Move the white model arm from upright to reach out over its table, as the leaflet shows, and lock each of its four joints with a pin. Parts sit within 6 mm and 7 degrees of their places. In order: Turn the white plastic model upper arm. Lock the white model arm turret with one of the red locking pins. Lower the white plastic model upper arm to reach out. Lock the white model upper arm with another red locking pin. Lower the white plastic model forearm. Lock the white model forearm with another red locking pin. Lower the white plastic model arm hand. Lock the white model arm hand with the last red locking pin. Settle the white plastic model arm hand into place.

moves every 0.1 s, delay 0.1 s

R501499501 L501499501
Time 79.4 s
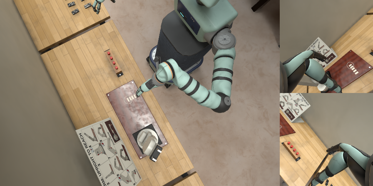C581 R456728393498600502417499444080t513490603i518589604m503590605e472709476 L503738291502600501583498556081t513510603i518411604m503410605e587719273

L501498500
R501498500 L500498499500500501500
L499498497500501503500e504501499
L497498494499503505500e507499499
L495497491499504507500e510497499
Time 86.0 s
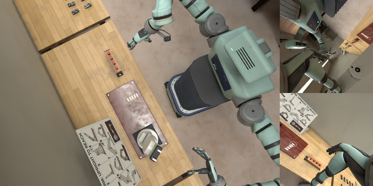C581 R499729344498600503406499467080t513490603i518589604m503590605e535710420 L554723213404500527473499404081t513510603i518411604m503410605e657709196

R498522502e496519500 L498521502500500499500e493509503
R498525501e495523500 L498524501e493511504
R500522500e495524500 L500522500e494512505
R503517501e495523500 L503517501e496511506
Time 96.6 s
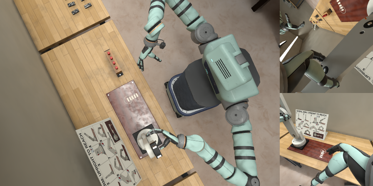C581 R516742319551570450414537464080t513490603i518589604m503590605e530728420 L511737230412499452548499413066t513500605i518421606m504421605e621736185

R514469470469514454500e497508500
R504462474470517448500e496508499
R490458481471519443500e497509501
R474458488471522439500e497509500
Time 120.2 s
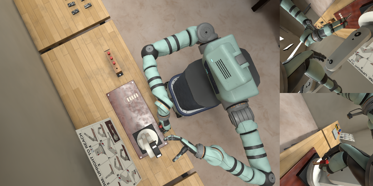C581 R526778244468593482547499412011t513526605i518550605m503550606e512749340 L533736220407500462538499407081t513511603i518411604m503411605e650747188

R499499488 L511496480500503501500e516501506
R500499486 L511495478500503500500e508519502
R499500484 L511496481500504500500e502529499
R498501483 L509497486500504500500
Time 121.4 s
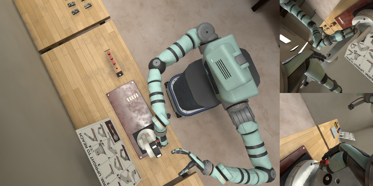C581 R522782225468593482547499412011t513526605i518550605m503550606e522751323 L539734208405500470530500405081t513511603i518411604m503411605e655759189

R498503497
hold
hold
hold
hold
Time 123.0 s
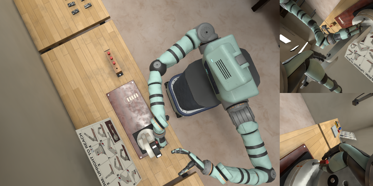C581 R521786224468593482546499411011t513526605i518550605m503550606e522754323 L539734208405500470530500405081t513511603i518411604m503411605e655759189

R501501502
R501501501
R501501501
R501502502
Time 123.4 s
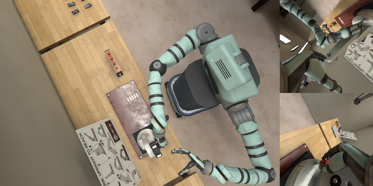C581 R521788224467593482546499411011t513526605i518550605m503550606e522754323 L539734208405500470530500405081t513511603i518411604m503411605e655759189

R501502502
R500501502
hold
hold
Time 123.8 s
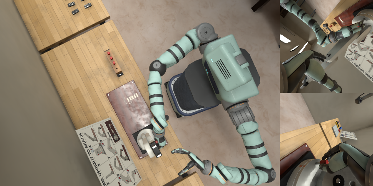C581 R521789224468593482546499411011t513526605i518550605m503550606e522755323 L539734208405500470530500405081t513511603i518411604m503411605e655759189

hold
R501500502
R501502502
R501502502
R501502502
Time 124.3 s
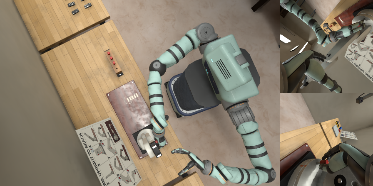C581 R521790224467593482546499411011t513526605i518550605m503550606e522756323 L539734208405500470530500405081t513511603i518411604m503411605e655759189

R501503502
R501503502
R501503502
R502502502
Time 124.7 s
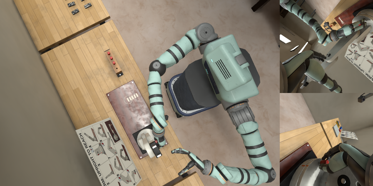C581 R521792224467593482546499411011t513526605i518550605m503550606e522757323 L539734208405500470530500405081t513511603i518411604m503411605e655759189

R502502502
R501503502
R501503501
R501502501
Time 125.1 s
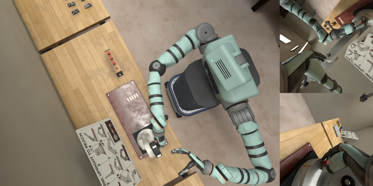C581 R521794224467593482547499411011t513526605i518549605m503550606e522758323 L539734208405500470530500405081t513511603i518411604m503411605e655759189

hold
R500501501
Rm500498499
R501502502t501503500
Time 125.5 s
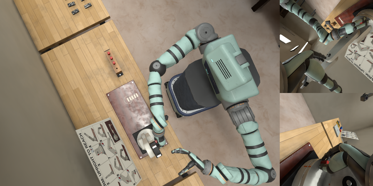C581 R521794224468593481547499412011t513526605i518549604m503550606e522758323 L539734208405500470530499405081t513511603i518411604m503411605e655759189

Rt501504499
hold
Rt500503499
hold
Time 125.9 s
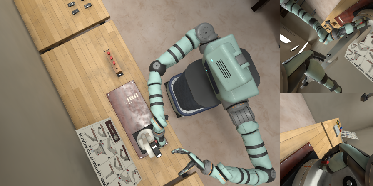C581 R521794224468593481546498411010t513527604i518549604m503550606e522759323 L539734208405500470530500405081t513511603i518411604m503411605e655759189

R500501502
Rt500504499
R501500502
R501499502
R500498502
Ri500499500
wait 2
Rt499503499i500499500
Rt499502500
R500498502
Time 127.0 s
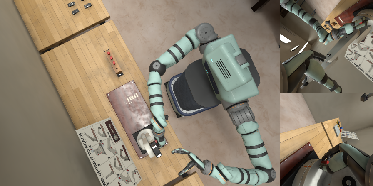C581 R521794224468593482547499411010t513527604i518549605m503551606e522758323 L539734208405500470530500405081t513511603i518411604m503411605e655759189

hold
Rt500502499i499500500
hold
Rm500499499
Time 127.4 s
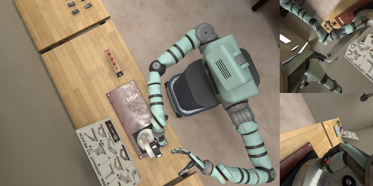C581 R521794225468593482546499411010t513527605i518549605m503550606e522758324 L539734208405500470530499405081t513511603i518411604m503411605e655759189

Rt499501500
hold
R501497502t499504499i500498499m501498499
R501496502t500504499
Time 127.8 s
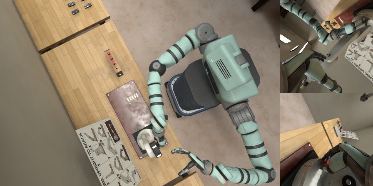C581 R521794225468593482546499411011t513526605i517549605m503551605e522758324 L539734208405500470530500405081t513511603i518411604m503411605e655759189

Rt500503499i501499500
hold
Rt500504499i500499500m500497499
hold
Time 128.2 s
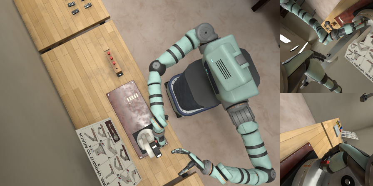C581 R521793225467593482546499411010t513527604i518549605m504551605e522758324 L539734208405500470530500405081t513511603i518411604m503411605e655759189

Rt500503499
Rt500505499i500498499
Rt501512497i500493498m500494498
R501499501t502520493i499488496m500492497
